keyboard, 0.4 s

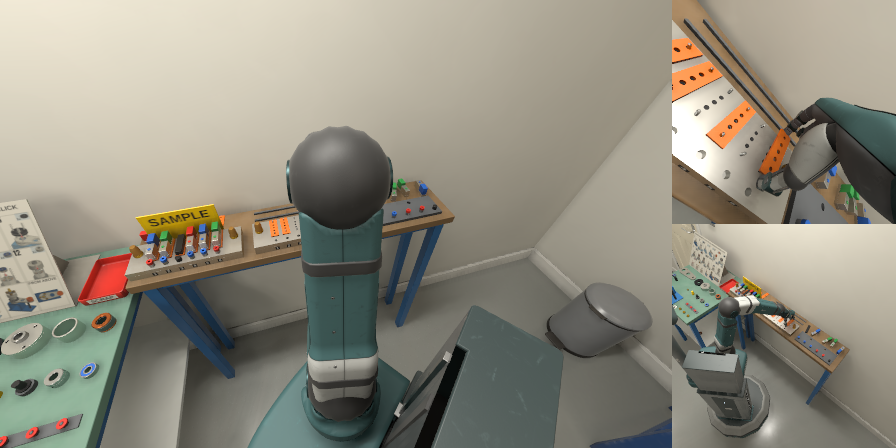R -31 544 620, 16 99 4, -28 0 96, 46, tips 16 4 124, 15 87 125, 6 44 64. Base. Head -53 44. Camera 600, 0 69 72, 100 0 0

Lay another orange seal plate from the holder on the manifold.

> f7 s2 l1 x15
